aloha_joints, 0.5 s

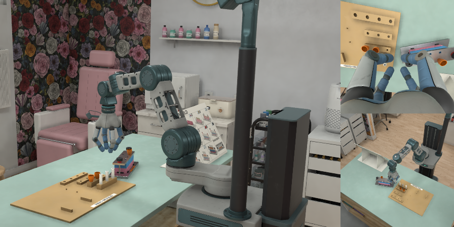R joints -12 23 23 89 1 68 112, 629 -53 995, 0 -1 -100, -56 -83 0, 33, tips 0 -26 157, 26 0 157, 0 26 157, -26 0 157. Torso joints 593. Base. Camera -502 1385 1522, 49 -85 -20, -86 -50 3
[-0.204, 0.407, 0.405, 1.554, 0.015, 1.179, 1.946, 0.21, 0.000, -0.026, 0.157, 0.026, 0.000, 0.157, 0.000, 0.026, 0.157, -0.026, 0.000, 0.157, 0.593, 0.000, 0.000, 0.000]

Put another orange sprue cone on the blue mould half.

[-0.325, 0.391, 0.410, 1.639, 0.004, 1.097, 2.111, 0.21, 0.000, -0.026, 0.157, 0.026, 0.000, 0.157, 0.000, 0.026, 0.157, -0.026, 0.000, 0.158, 0.593, 0.000, 0.000, 0.000]
